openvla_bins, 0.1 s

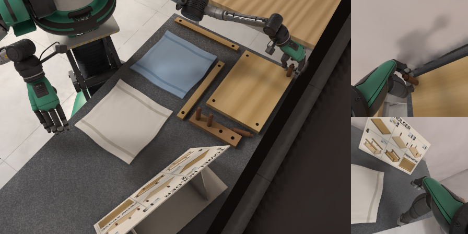R -364 -11 1013, 0 51 86, 46 76 -46, 96, tips 15 -12 123, 21 106 124, 4 106 125, -13 107 122, -28 104 102. L 462 -191 1300, 9 52 85, -92 -29 27, 17, tips 14 -33 124, 24 -68 126, 7 -60 124, -10 -41 62, -22 -40 56. Base. Camera 1077, 0 -51 -86

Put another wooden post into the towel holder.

128 128 128 128 128 128 255 128 128 128 128 128 128 128 128 128 128 128 128 128 128 128 128 125 123 128 128 128 89 128 130 128 128 128 128 128 126 128 128 128 128 128 128 129 128 128 128
